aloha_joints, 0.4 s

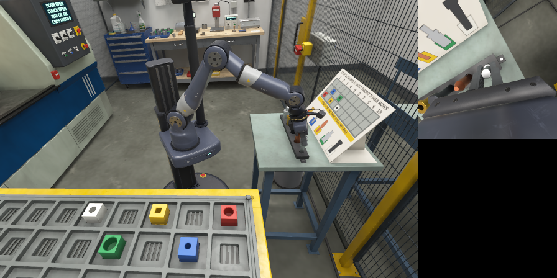R joints -46 40 71 0 48 1, 474 425 83, 24 25 -94, 71 -71 0, 17. Torso joints 472. Base. Camera 945 -230 678, -73 31 -61, 44 89 -8
[-0.798, 0.704, 1.239, 0.000, 0.845, 0.014, 0.16, 0.472, 0.000, 0.000, 0.000]

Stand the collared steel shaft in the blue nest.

[-0.790, 0.644, 1.180, 0.007, 0.959, 0.004, 0.00, 0.472, 0.000, 0.000, 0.000]
